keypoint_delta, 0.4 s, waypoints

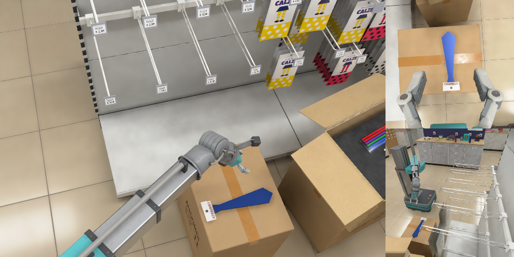R 243 1212 644, 57 80 16, 28 0 -96, 57. Camera 2102, 6 84 53, 100 -7 0

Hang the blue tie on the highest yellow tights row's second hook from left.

R502597501497504498497504498
